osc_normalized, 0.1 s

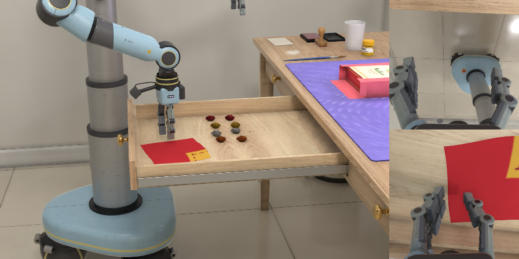R 182 -426 685, -1 0 -100, 20 -98 0, 31. L 501 241 896, 0 0 -100, 0 -100 0, 104. Camera 91 -2151 1355, 9 93 -36, 99 -10 -2

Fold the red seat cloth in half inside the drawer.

[0.007, 0.003, -0.034, 0.000, 0.000, 0.000, 0.40, 0.000, 0.000, 0.000, 0.000, 0.000, 0.000, -1.00]
